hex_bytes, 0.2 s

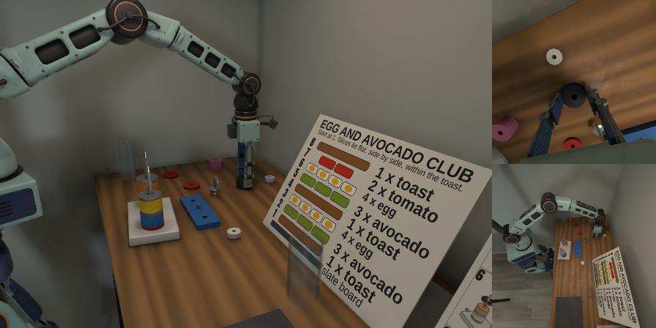R -1 419 1049, -1 100 0, 30 1 -95, 50. Base. Camera 452, 0 34 94, 100 -1 0

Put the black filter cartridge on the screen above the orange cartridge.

800800800800800800B93800800800
